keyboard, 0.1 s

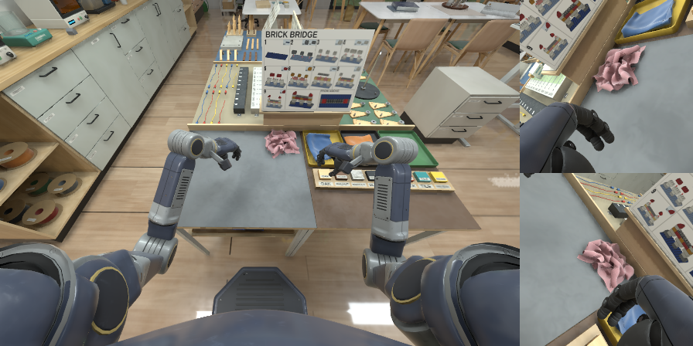R 241 501 380, -2 100 5, -47 -5 88, 38, tips 15 20 125, 24 73 126, 6 74 126, -10 40 66, -21 39 59. L -114 518 420, -3 100 9, -58 6 -81, 46, tips 15 -16 124, 24 -77 125, 6 -77 125, -10 -40 66, -21 -39 60. Base. Head 0 54. Camera 644, 0 81 58, 100 0 0

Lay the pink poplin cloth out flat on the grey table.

L> d15 f1 w11 i1 e4
